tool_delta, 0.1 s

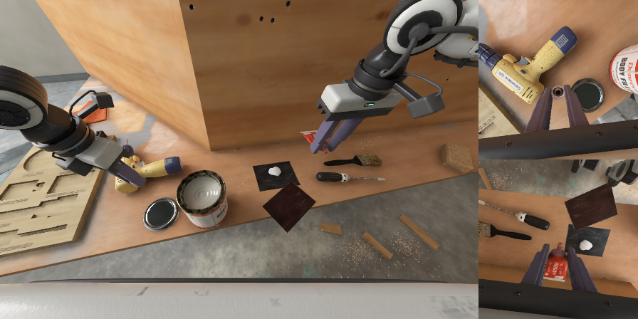R 219 306 285, -2 99 10, -99 0 -16, 36. L -279 366 221, 5 99 14, 95 0 -32, 24. Base. Head 0 52. Camera 1364, 0 78 62, 100 0 0

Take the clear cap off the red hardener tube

R500500500500500500497 L464462499499499511476 B500500500
